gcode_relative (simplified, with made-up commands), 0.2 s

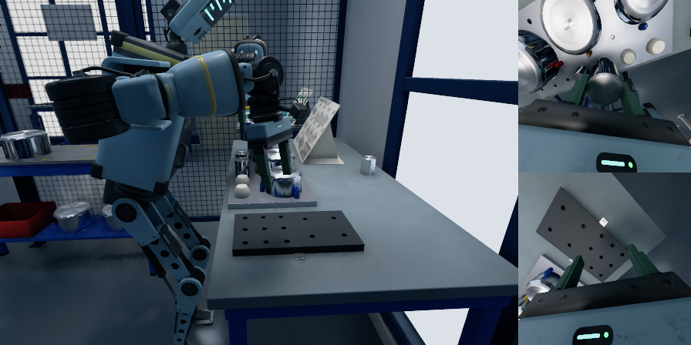R 375 -471 189, 15 -10 -98, -57 -82 -1, 80. L 313 -37 221, 0 1 -100, -56 -83 -1, 55. Base. Camera 313 -1042 406, 3 94 -34, 100 -4 -1

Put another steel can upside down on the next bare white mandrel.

T2 G91 G1 X-12.3 Y-40.5 Z-14.0 A0.1 B0.0 C-5.2 S47.7
